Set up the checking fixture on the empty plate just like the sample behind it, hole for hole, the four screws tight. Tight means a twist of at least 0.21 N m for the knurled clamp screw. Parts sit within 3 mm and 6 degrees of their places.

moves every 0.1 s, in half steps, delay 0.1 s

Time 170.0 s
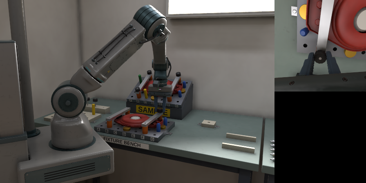C512 R529595569501600502410500543027e509490495

R497500500500618503500e469478525
R497500500500618503500
R497500500500618503500
R497500500501618502500e471484524
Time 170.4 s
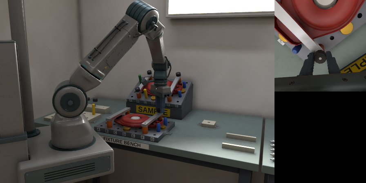C512 R529595569500600501482499598027e502485501

R497500500501618502500
R497500500501618502500
R497500500501618502500
R497500500500618503500e472490523
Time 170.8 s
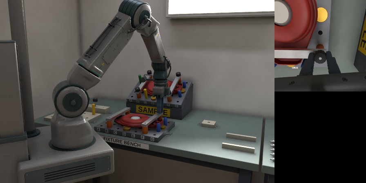C512 R529595569501600502561498579027e496482506

R497500500500618503500
R497500500498606501500
R497500500500584500500
R497500500500554500500
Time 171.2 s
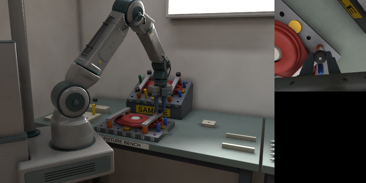C512 R529595569501600501597499524027e491480511

R497500500500526500500
hold
hold
R497500500500498500511
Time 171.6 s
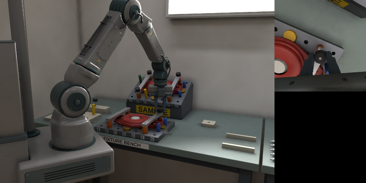C512 R529595569501600501600499506027e490480512

hold
hold
hold
R502500499500492500500
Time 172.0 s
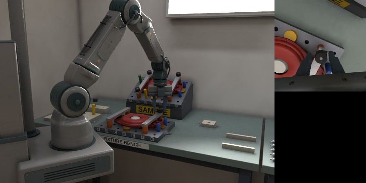C512 R529595569501600502600499507038e490480512

R500500500500454500500e518504487
R500500500500412500500
R502500499500388500500
R500500500499384498500
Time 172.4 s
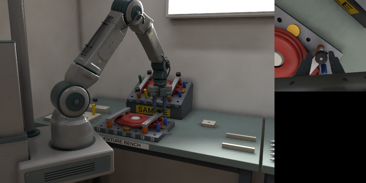C512 R529595569500600502584499555038e494481508

R500500500499384498500e532512472
R499500498500384500500
R502500499500384500500
R500500500500384500500
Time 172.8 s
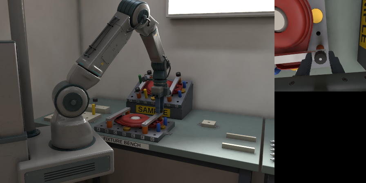C512 R529595569500600501527499596038e500484503

R500500500499386498500e533518474
R502500499499386498500
R500500500500384500500
R498500501500384500500
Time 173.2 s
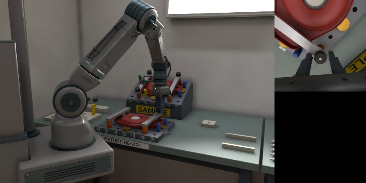C512 R529595569501600501449499586038e506487498

R500500500502384499500e534526472
R502500499500384497500
R500500500499384498500e535532474
R498500501499384498500
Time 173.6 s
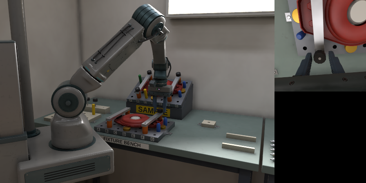C512 R529595569501600501401500511038e513493492

R500500500500384500500
R502500499499386498500e531534478
R500500500499386498500
R500500500499384498500
